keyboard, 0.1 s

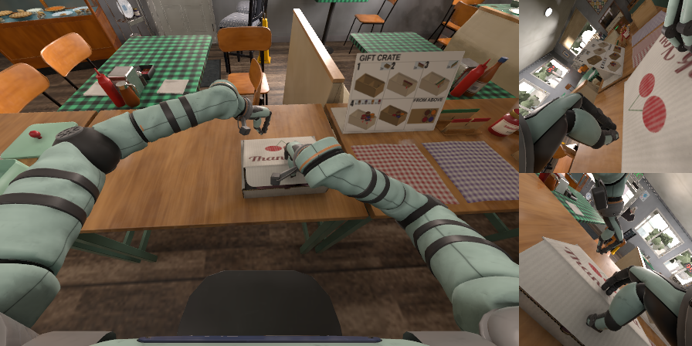R 86 393 299, -1 99 14, -7 -14 99, 45, tips 12 10 104, 17 68 105, 4 68 106. L 16 405 460, 14 98 11, -78 18 -60, 0, tips 13 -28 104, 17 -39 104, 4 -42 105. Base. Head 0 47. Camera 543, 0 82 57, 100 0 0

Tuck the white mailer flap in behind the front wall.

R> x1 L> d4 f6 w4 k1 j1 thumb 0 -1 0
